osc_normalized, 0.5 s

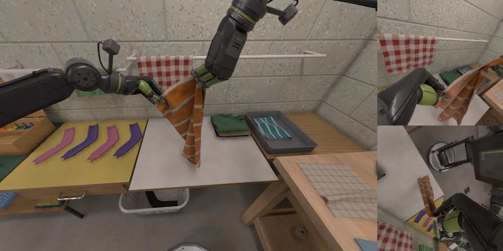R 478 -41 476, 66 52 -55, -65 2 -76, 0, tips 13 46 121, 22 55 124, 4 56 124, -12 52 122, -27 54 109. L 508 87 379, -8 -73 -67, -99 15 -5, 0, tips 14 -41 124, 22 -50 126, 3 -49 126, -13 -47 122, -28 -49 110. Base. Head 0 40. Camera 108 1 598, 76 0 -65, 0 -100 0

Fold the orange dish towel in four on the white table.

[-0.009, -0.017, -0.007, -0.210, -0.174, 0.363, 1.00, 0.000, 0.000, 0.000, 0.000, 0.000, 0.000, 0.000, 0.000, 0.000, 0.000, 0.000, 0.000, 0.000, 0.000, 0.000, -0.025, 0.046, 0.044, 0.101, -0.038, 0.002, 0.99, 0.000, 0.000, 0.000, 0.000, 0.000, 0.000, 0.000, 0.000, 0.000, 0.000, 0.000, 0.000, 0.000, 0.000, 0.000, 0.000, 0.000, 0.000, 0.000, 0.000]
